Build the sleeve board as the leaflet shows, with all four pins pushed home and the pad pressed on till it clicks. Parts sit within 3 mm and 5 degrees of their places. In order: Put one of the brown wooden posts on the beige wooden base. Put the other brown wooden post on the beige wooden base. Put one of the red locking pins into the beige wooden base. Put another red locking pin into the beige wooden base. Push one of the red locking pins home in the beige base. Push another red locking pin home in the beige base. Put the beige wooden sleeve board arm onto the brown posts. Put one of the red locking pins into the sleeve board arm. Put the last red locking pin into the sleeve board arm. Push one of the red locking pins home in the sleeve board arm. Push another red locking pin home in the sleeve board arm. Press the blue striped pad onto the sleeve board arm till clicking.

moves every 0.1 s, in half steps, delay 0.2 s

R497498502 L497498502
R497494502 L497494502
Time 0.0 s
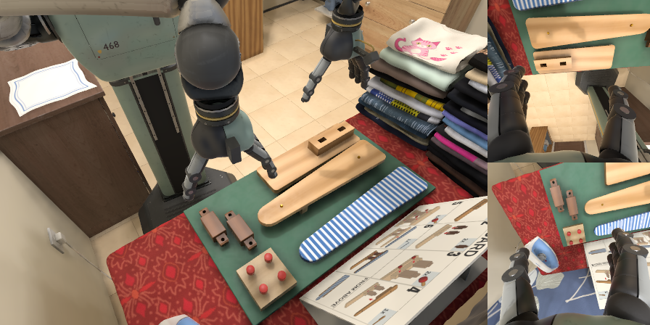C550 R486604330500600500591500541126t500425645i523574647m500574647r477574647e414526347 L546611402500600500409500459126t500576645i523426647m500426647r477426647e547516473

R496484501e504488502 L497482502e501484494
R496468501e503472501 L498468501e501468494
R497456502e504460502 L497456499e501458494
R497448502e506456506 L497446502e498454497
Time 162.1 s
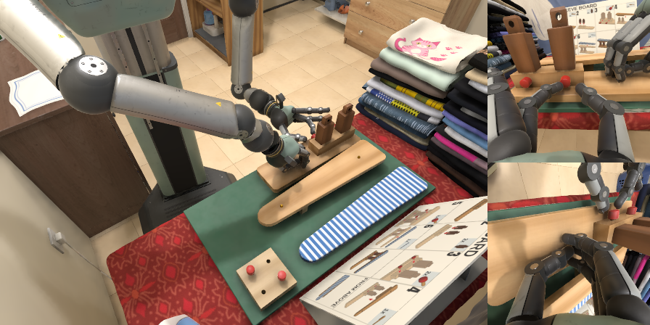C550 R528671394549581532568441544000t500499641i523499642m500511648r477503645e428574361 L539670421562500422423519439015t500518645i523401632m500485647r477397629e493603511

Lt500496500m500505500
Lt500496500m500505500
Lt500496500m500506500
Lt500496500m500505500
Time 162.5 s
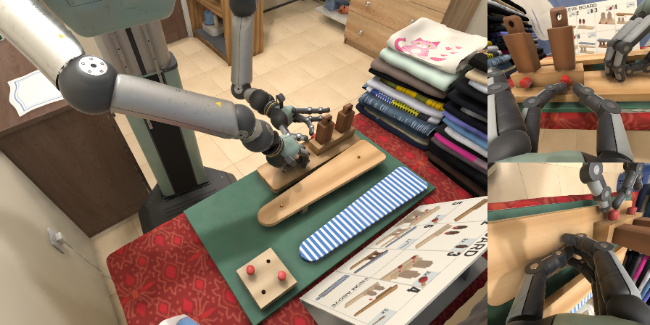C550 R528671394549581532568441544000t500499641i523499642m500511648r477503645e428574361 L539670421562500422423519439005t500514645i523401633m500491647r477397629e493603511

Lt500496500
Lt500496500
Lt500495500
Lt500498499m500505498
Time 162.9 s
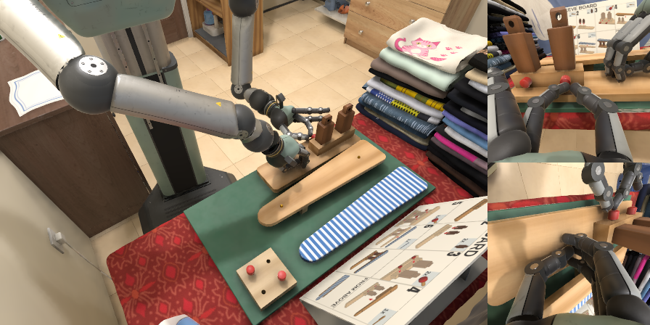C550 R528671394549581532568441544000t500499641i523499642m500511648r477503645e428574361 L539670421562500422423519439000t500510645i523401633m500494647r477397629e493603511

Lt500492496i500498498m500515493r500502502
Lt500485492i500501501m500526485r500505504
L502498496t500479488i500504503m500532478r500508507
L503498493i500505504
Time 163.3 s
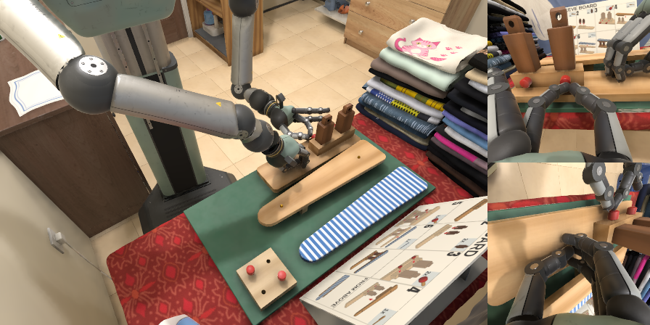C550 R528671394549581532568441544000t500499641i523499642m500511648r477503645e428574361 L539670421562500422423519439000t500508644i523403634m500497647r477401632e493603511

L504500492t500480489i500506504m500531479r500506505
L504500495i500506504r500507505
L504498495i500505503
L507498493i500506504
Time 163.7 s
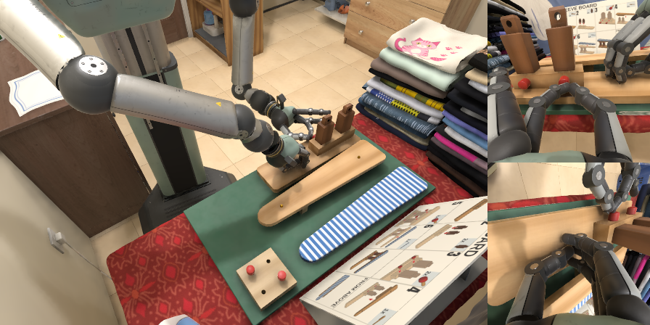C550 R528671394549581532568441544000t500499641i523499642m500511648r477503645e428574361 L539670420562500422423519439000t500508644i523409639m500497646r477407637e493603510

L508498490i500506504r500503502
L509498489m500530480r500504502
L510498486i500502501
L512498485i500500499r500503501
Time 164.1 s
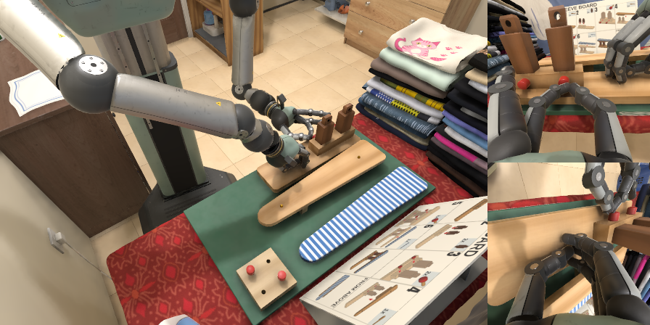C550 R528671394549581532568441544000t500499641i523499642m500511648r477503645e429574361 L540670419562500422423519439000t500508644i523416643m500497646r477413641e493603510

L513498484i500499499r500504502
Li500502501r500505502
L513496487i500504502r500505503
L514496488r500505502
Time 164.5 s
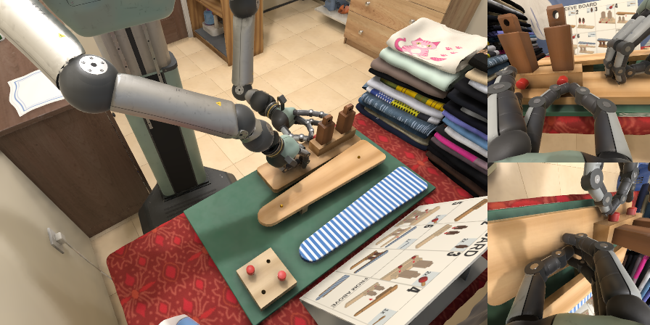C550 R528671394549581532568441544000t500499641i523499642m500511648r477503645e429574361 L540670419562501422423518439000t500508644i523416642m500498646r477417643e494603510

R494522506
Li500502501
Li500502501
L511496491
hold
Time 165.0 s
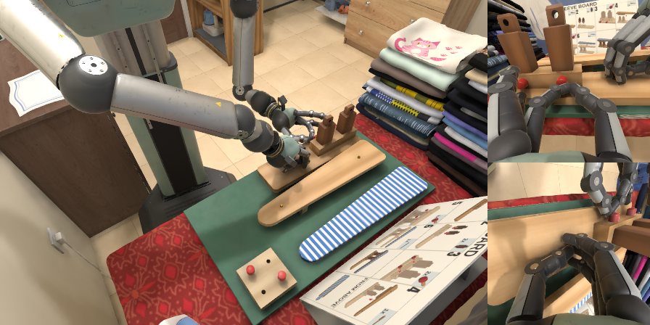C550 R528671394549581532568441544000t500500641i523500642m500511648r477503645e429574361 L540670418562501422423519439000t500508644i523421645m500498645r477421645e494604509

Li500501500
hold
Li500501500
hold
L506498501
L499498510
R494518506 L492498517
R493514504 L487498523
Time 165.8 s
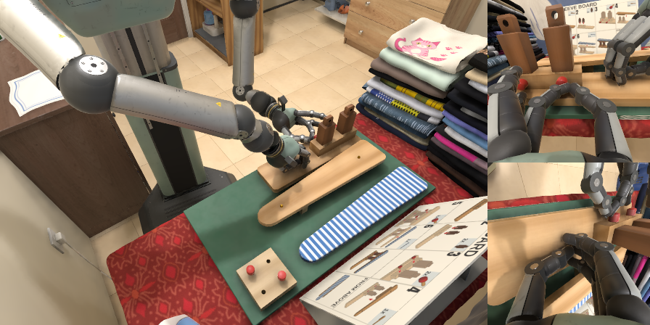C550 R528671394549581532568441544000t500500641i523500642m500511648r477503645e428574361 L540670418562500422423519439000t500508644i523423645m500497646r477422645e493603510

R493508504 L483498525
R493502504 L482498524
R494498506 L486498519
R495496503i500501501 L490498514
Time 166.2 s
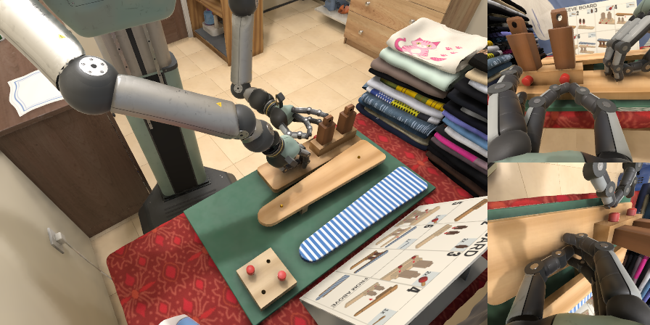C550 R528671394549581532568442544000t500499642i523501644m500511648r477503645e428573360 L538670423562500422423519439000t500508644i523423645m500497646r477422645e491602512

R497496502t500501500r500499500 L493500507
Rt500503500i500499500m500492497 L495500503e504502495
Rt500504499m500491497r500498500
Rt500505498i500498499m500491496r500498499
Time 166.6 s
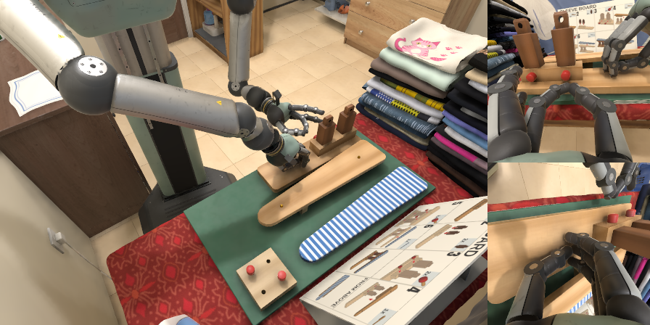C550 R528670394548582532568442545000t500497643i523503646m500510648r477503645e428573360 L536670425562500422423519439000t500508644i523423645m500497646r477422645e491602513

R497498502t500506497i500498499m500490496r500498499 L498498501
R497492502i500498499r500498499e502490503 L498490501e499492498
R498478501t500507496i500498499m500489495r500498499e502478503 L498476501e501480497
R498462501t500508496i500498499e502464503 L498464501e501466497
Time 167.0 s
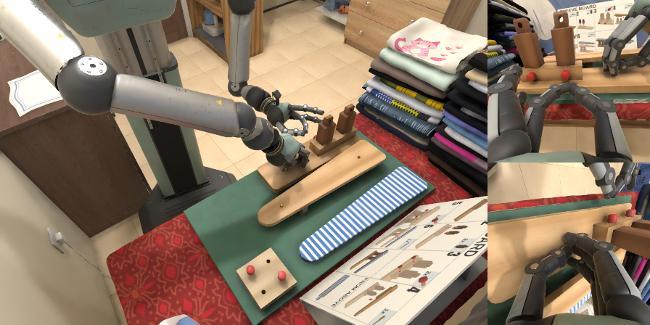C550 R528670394548582532568442544000t500498643i523501645m500510648r477501645e428572360 L536670425562500422423518439000t500508644i523423645m500497646r477422645e491601513

R496452501i500498499m500488495r500498499e502456499 L497452499e501456502
R497444499t500509495i500498499m500487495e501452497 L497444499e504450507
R497448499t500509495i500498499r500498499e502454499 L498448501e505454504
R498454501t500510495e502458503 L498456501e502458499
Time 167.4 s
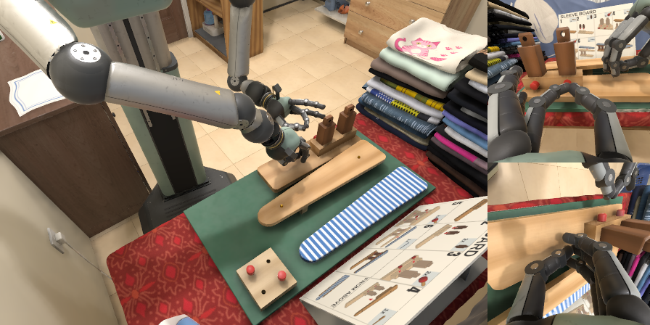C550 R528661394548582532568442545000t500499643i523499644m500510648r477499644e428563359 L536661425562500422423519439000t500508644i523423645m500497646r477422645e492592514

R498456501t500510494i500498499m500486494r500498499e502458503 L498458501e499460498
R498456501i500499500r500499500e502458503 L498456501e500460500
R498458501i500499500e502460503 L498456501e500460500
R497458502t500510494i500499500m500485494r500499500e502460503 L497458499e499460498
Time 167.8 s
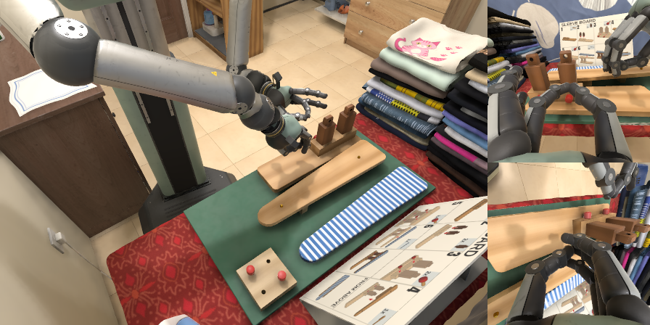C550 R528651394548582532568442545000t500500642i523498643m500511648r477497643e428554359 L536651425562500422423519439000t500508644i523423645m500497646r477422645e492582514

R497460502e502460503 L496460501e498462497
R497466499e503464508 L498466501e497466492
R497482499e504476509 L498480501e495478489
Rt500511494
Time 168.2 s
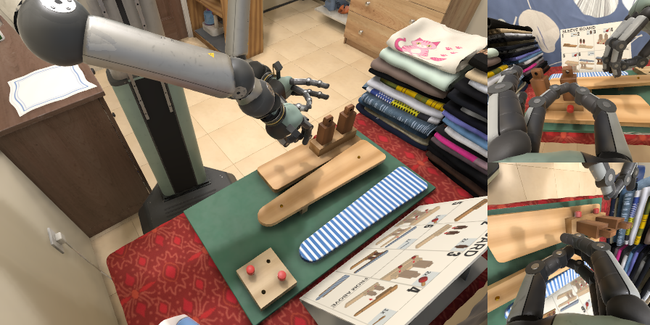C550 R528643394549582532568442545000t500500642i523497643m500511649r477497643e428545359 L536643425562500422423519439000t500508644i523423645m500497646r477422645e492574513

R497498502
Rt500510495
Rt500509495m500485494
Rt500507496i500501500m500486494r500501500
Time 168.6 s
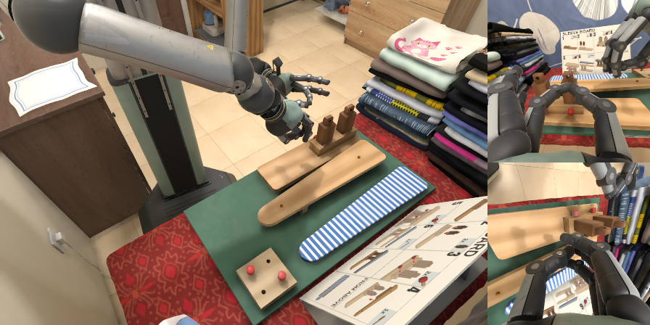C550 R528642394549582532568442544000t500501642i523496643m500511649r477496643e428544360 L536641425562500422423518439000t500508644i523423645m500497646r477422645e491573512

Rt500507497i500501501m500486495r500501501
Rt500507497
Rt500508496
Rt500503498i500502501m500488495r500502501
Rt500500499i500503502m500490497r500503502
Rt500501499i500503501m500489496r500503501
Rt500505497i500501500m500488495r500501500
Rt500507496i500499499m500488495r500499499
Rt500510495i500497499m500487495r500497499
Rt500512494i500496498m500486494r500496498
Rt500511495
Rt500506497i500501500m500488495r500501500
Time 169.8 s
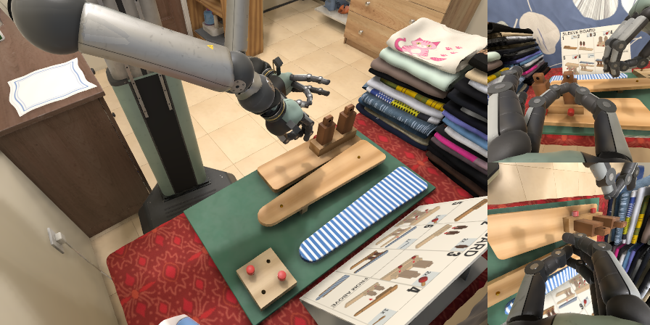C550 R528641394548582532568442544000t500499642i523498644m500510649r477498644e428544360 L536641425562500422423519439000t500508644i523423645m500497646r477422645e491573513

Rt500504498i500503501m500488495r500503501
Rm500488495
Rt500506497i500500501m500487495r500500501
Rt500508496i500499500m500486494r500499500
Rt500507497m500487495
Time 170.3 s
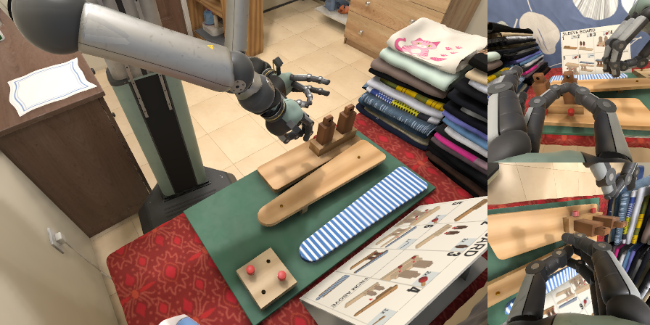C550 R528641394548582532568442545000t500499643i523499645m500510649r477499645e428544360 L536641425562500422423519439000t500508644i523423645m500497646r477422645e491573513

Rt500504498i500501500m500489495r500501500
Rt500503499i500502501m500489496r500502501
hold
Rt500504497i500501500r500501500
Rt500502499i500501501m500490496r500501501
Rt500503498
Rt500507497i500498500m500488495r500498500
Rt500504498i500499499m500489495r500499499
Rt500503499i500501500m500490496r500501500
Rt500502499
Rt500505498i500500499m500489496r500500499
Ri500499499r500499499
Rt500507497i500498499m500488495r500498499
hold
Rt500505497m500488495
Rt500503498i500501501m500489496r500501501
hold
Rt500505497m500489495
Rt500505498
hold
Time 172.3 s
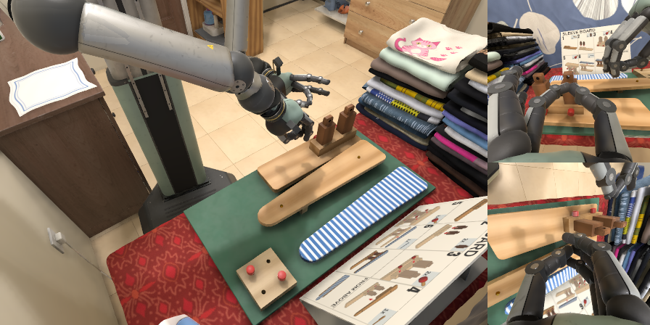C550 R528641394548582532568442544000t500498643i523500645m500510649r477500645e428544360 L536641425562500422423519439000t500508644i523423645m500497646r477422645e491573513

Rt500506497i500499499m500488495r500499499
Rt500505498i500500499m500489496r500500499
hold
Rt500507497i500499500m500488495r500499500
Rt500508496m500487494
Rt500506497i500499500m500488495r500499500
Rt500502499i500502501m500490496r500502501
Rt500501499
Rt500502499
Rt500505497i500499500m500489495r500499500
Rt500506497m500488495
hold
hold
Rt500504498i500501500m500489496r500501500
hold
hold
Rt500506497i500499500m500488495r500499500
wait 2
Rt500504498i500501500m500490495r500501500
Rt500503499m500490496
Rt500504498
Rt500507497i500499500m500488495r500499500
hold
Rt500506497
Rt500502499i500501500m500490496r500501500
Rt500501500i500502501r500502501
Rt500502499
Rt500504498i500501500m500489496r500501500
Rt500502499m500490496
Rt500503499
Rt500506497i500499499m500489495r500499499
Ri500498499m500488495r500498499
Rt500507497
Rt500507497m500487495
Rm500488495
Rt500504498i500501501m500489496r500501501
Rt500502499i500502501m500490496r500502501
hold
Rt500501499
Rt500503498
Rt500505497i500499499m500489495r500499499
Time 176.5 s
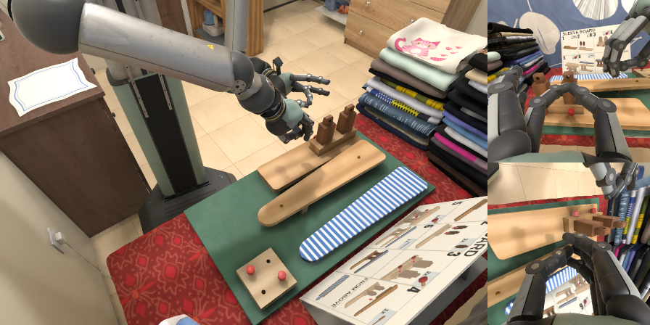C550 R528641394548582532568442544000t500499642i523498644m500510649r477498644e428544360 L536641425562500422423519439000t500508644i523423645m500497646r477422645e491573513

Rt500508496i500498499m500488495r500498499
Rt500509495i500497498m500487494r500497498
Rt500510495i500497499m500486494r500497499
Rt500509495m500486494
Rt500508496i500499500r500499500
Rt500505498i500501501m500487495r500501501 Lt500484491m500525485
Ri500502501m500488495r500502501 Lt500491497m500513493
Rt500503498i500502501m500489495r500502501 Lt500517507i500502501m500489504r500502501
Rt500502499i500503501m500490496r500503501 Lt500545508i500503502m500454507r500503502
Rt500503499i500501501m500489496r500501501 Lt500561501i500503501m500435501r500504501
Rt500507497i500499500m500488495r500499500 Lm500445497r500503501
Rt500506497i500499499r500499499 Lt500532493i500501500
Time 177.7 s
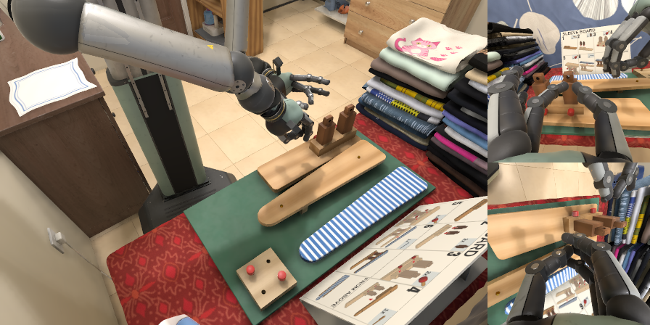C550 R528641394548582532568442544000t500499643i523499645m500510649r477499645e428544360 L536641425562500422423519439042t500531652i523424646m500472654r477424646e491573513

Rt500502499i500501500m500490496r500501500 Lt500518494m500486495
Rr500502501
Rt500504498m500489495r500501500 Lt500504498i500501500m500497498r500502500
R494498502t500493503i500511504m500500499r500511504 L498494501503498498500t500498499i500505500m500503499r500505500
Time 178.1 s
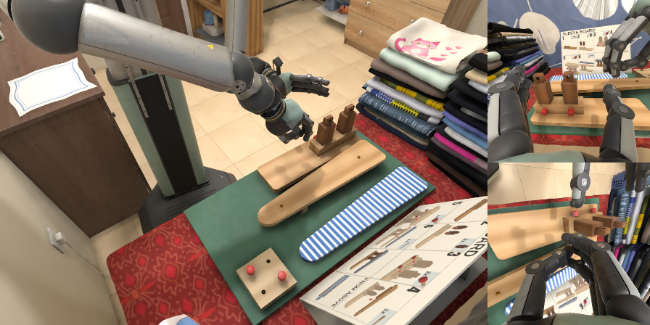C550 R528641394548582532568442544000t500499643i523499644m500510649r477499644e428544360 L536641425562500422423519439125t500571646i523426646m500429648r477426646e491573513

R490498499501500497500t500467507i500537507m500523503r500537507 L501488502509498496500t500494500i500508500m500507500r500508500
R484496498504500495500t500444504i500554504m500552499r500554504 L502482503515498497500t500491500i500510500m500509500
R479496497504500492500t500442500i500553499m500549499r500554499 L502476503517496496500t500497500i500505500m500505500r500505500
R474496498504500492500t500461497 L502472503520496494500t500498500i500504500m500504500r500505500
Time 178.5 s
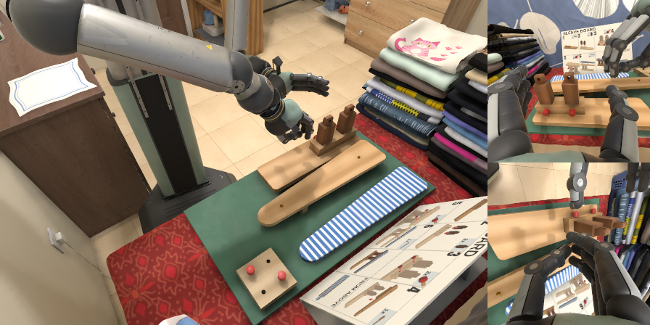C550 R527641394549581532568441544020t500483648i523521651m500521651r477521651e426544358 L537640425563503422424523439119t500569645i523433647m500433647r477433647e494570515

R472496497506500491500t500476495i500519495m500517495r500519495 L504470502523496495500t500499500
R472496497506500491500t500487496m500508497r500508497 L504470502524496493500r500502500
R472496497506500491500t500493498m500505498 L506470501526496495500t500498500i500499500m500499500
R473498499507500488500t500496499 L504472499526498495500t500497500i500502500m500502500r500502500
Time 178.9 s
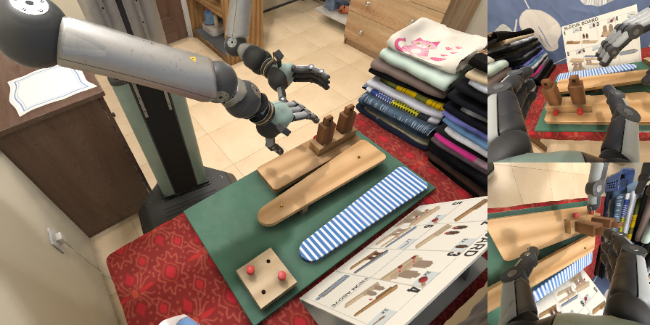C550 R522641393554576535564436542111t500436647i523564648m500564648r477565648e418547352 L538634426566513426427535441110t500566646i523438647m500438647r477438647e500563520

R474498500507500488500i500501500 L504474499528498496500t500500499i500500499m500500499r500500499
R474498500506500491500t500499500 L503476498528498496500t500500499i500500499m500499500r500501500
R476496499506500491500 L501480497528500496500t500500499i500499500m500499500r500499500
R477498501505500489500 L501482494529500497500
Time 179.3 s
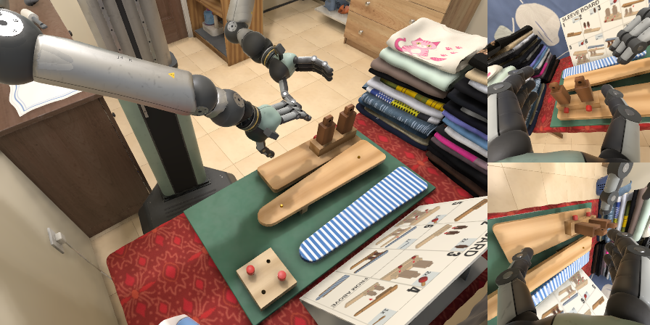C550 R517640393559571538559429539118t500431645i523567646m500567647r477567647e410550348 L540629426568526431429549449107t500564645i523439646m500439646r477440646e507556523

R478498503507500488500 L503482493529500497500m500501500e529484497
R479500504508500490500 L506482487528502498500
R482500505506500491500 L510484479528502498500
R484500505506500491500 L511486473528504498500
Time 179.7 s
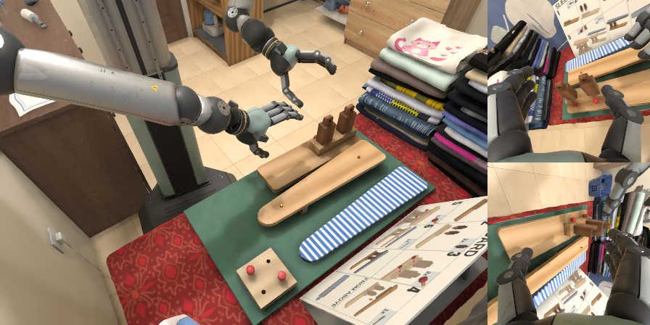C550 R512640393564564542554423535119t500431645i523567647m500567647r477567647e403553346 L541626425568539438430560461108t500563645i523438647m500438647r477439646e513553523

R484498505505500489500 L513486470529506497500
R486498507505500489500 L516486466529508500500
R488500511506498491500 L518486462529508500500
R489502509506498491500 L518488462526508500500
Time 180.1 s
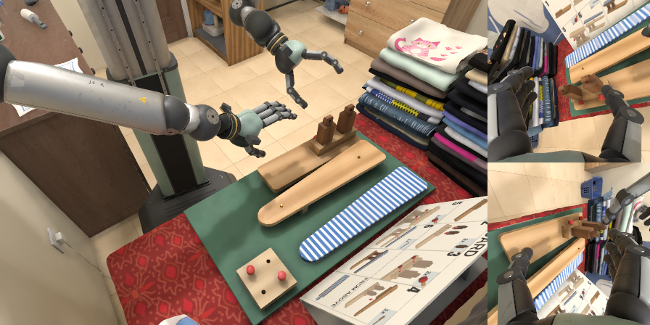C550 R509640394569558544548419532119t500431645i523567647m500567647r477567647e398556346 L544624418566551445430567477107t500563645i523438647m500438647r477439646e518552519

R489502509508500490500 L517490460527510501500
R488502511508500490500 L515492461528510503500
R488502511505500489500 L515494461528510503500
R487504513505500489500 L513496462527512504500
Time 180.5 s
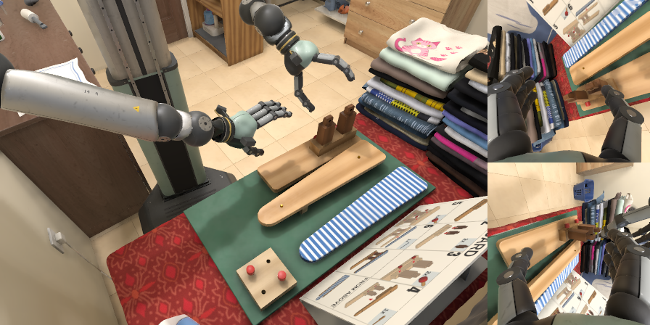C550 R508641396572551547543414528119t500431645i523567647m500567647r477567647e394559347 L548622410562562452428570497107t500563645i523438647m500438647r477439646e525554513

R487504513506500491500 L511496462525514505500
R489504512506500491500e494512509 L508498461523514506500
R492504510506500491500 L506502462523512506500e470540491
R491504511504500492500 L507504464522512507500e418590489
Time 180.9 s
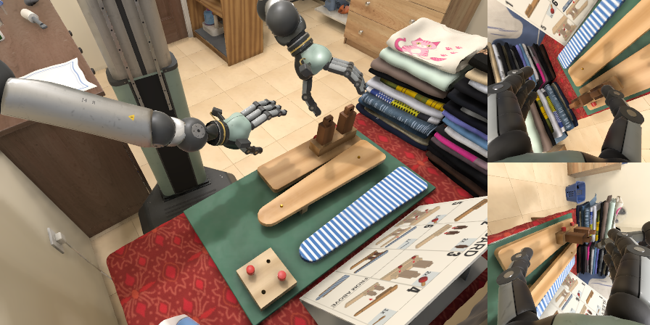C550 R505641399575544550537410524119t500431645i523567647m500567647r477567647e392563349 L551622402557572460427566517107t500563645i523438647m500438647r477439646e533552507

R487504513504500492500 L507508467521514510500
R487506513506500491500 L507510467522516512500
R489506512506498491500 L505514463523518513500
R491508511505498489500 L505518461524522515500
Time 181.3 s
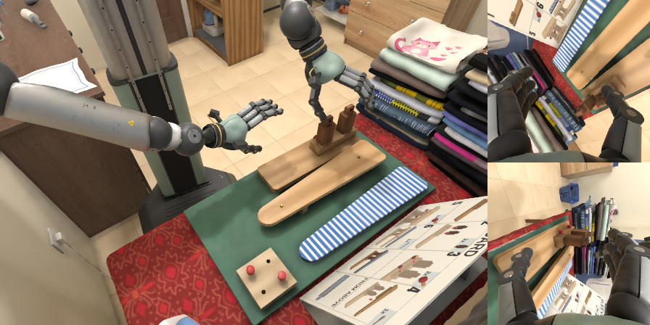C550 R504643401577537551531407521119t500431645i523567647m500567647r477567647e390566352 L554623394549581468426558533107t500563645i523438647m500438647r477439647e513574499

R492508513505500489500 L505520463524522515500
R491508516506500491500 L500520471524522518500
R491508516506500491500 L498520479524522518500
R491508516506500491500 L495524482522522519500
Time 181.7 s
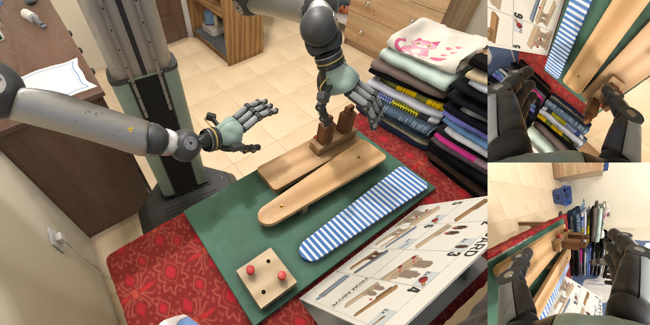C550 R502644404579530553524404517119t500431645i523567647m500567647r477567647e389570356 L556628386535590476427543553107t500563645i523438647m500438647r477439647e491591466

R491508516506500491500 L498530487523522521500
R493508514507500488500 L499540491522522522500
R493510514505500489500 L500546493520522520500
R494508516506500491500 L499548496519520518500
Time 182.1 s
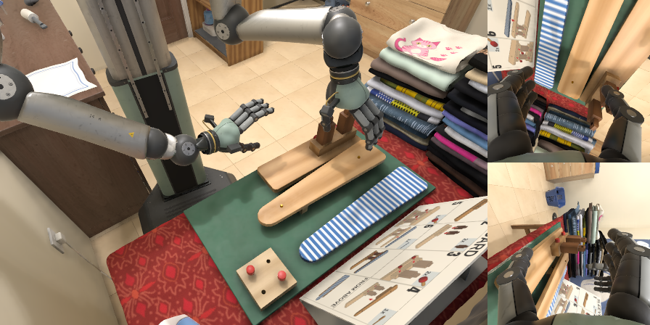C550 R501646406581522555518402512119t500431645i523567647m500567647r477567647e388574361 L556634383517598487432522570107t500563645i523438647m500438647r477439647e486590441

R498508516506500491500 L501544497515518516500
R503510519504500492500 L500542500512518514500
R510510522504500492500 L500538500507512507500
R513512523504500492500 L499536503
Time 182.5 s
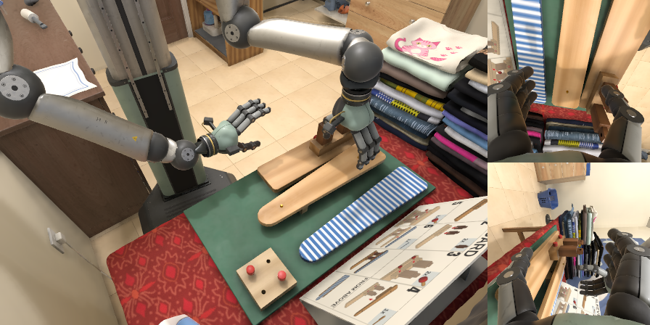C550 R500648410582513556511401508119t500431645i523567647m500567647r477567647e389578367 L556645382502600498442503582107t500563645i523438647m500438647r477439647e495587436

R514510522504500492500 L498534504
R513508520504500495500 L498528504
R510506515504500495500 L497518499
R507504510 L496514501
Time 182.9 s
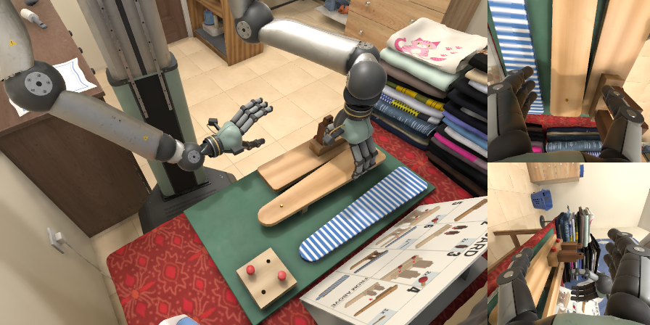C550 R504651414582507556506400504119t500431645i523567647m500567647r477567647e395581377 L556653382500600500445500584107t500563645i523438647m500438647r477439647e501587442

hold
hold
hold
hold
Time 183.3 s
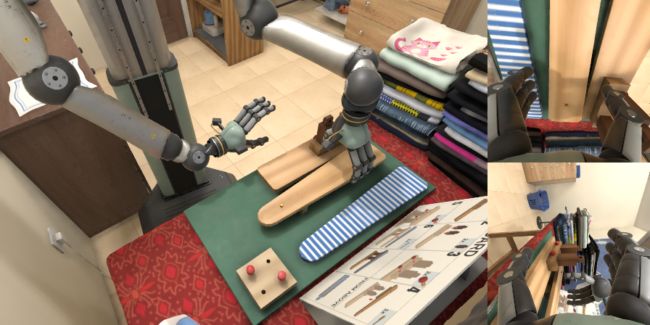C550 R505652416582505556504400503119t500431645i523567647m500567647r477567647e397582380 L556656382500600500445500583107t500563645i523438647m500438647r477439647e503587444

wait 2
L497496499
L496496501
L496496501
hold
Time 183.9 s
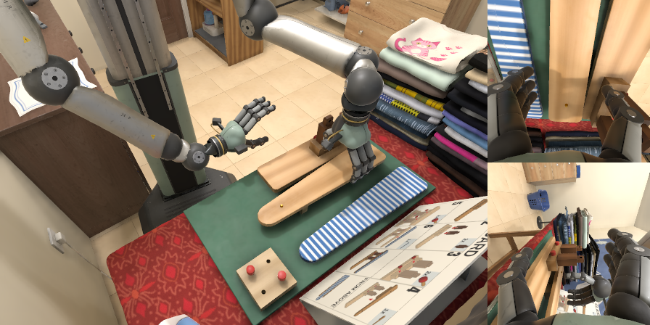C550 R505652416582505556504400503119t500431645i523567647m500567647r477567647e397582380 L556656382500600500445500584107t500563645i523438647m500438647r477439647e502587444

hold
L498502501
L498508501
L498514501
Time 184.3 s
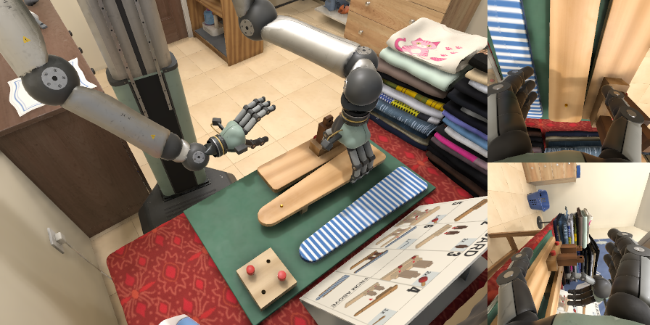C550 R505652416582505556504400503119t500431645i523567647m500567647r477567647e397582380 L556656382500600500445500584107t500563645i523438647m500438647r477439646e503587444

L498520501
L498526501
L497530502
L498528501
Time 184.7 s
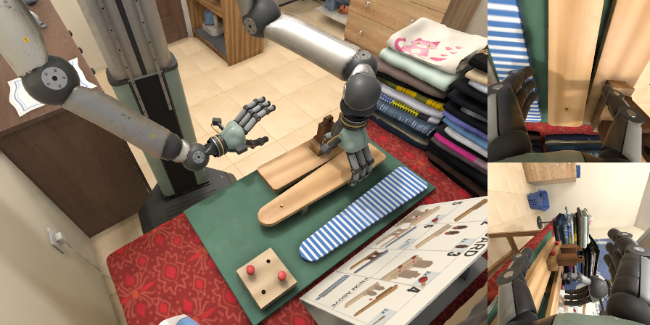C550 R505652416582505556504400503119t500431645i523567647m500567647r477567647e397582380 L556661382500600500445500584107t500563645i523438647m500438647r477439647e506587446

L496524501
L498516501
L498510501
hold
